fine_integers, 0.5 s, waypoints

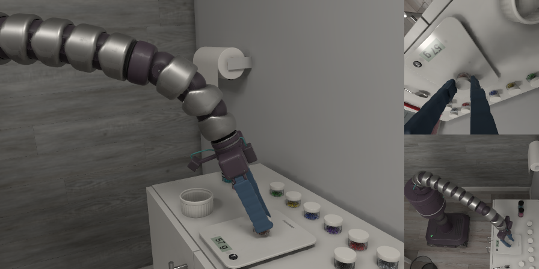R 779 -358 45, 35 -18 -92, 45 89 0, 41. Camera 367 -1017 459, 37 89 -27, 92 -39 -5
77866,-35845,4518,6415,26724,-1325,4149

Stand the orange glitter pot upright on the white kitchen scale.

77867,-35756,4500,6401,26728,-1314,6023
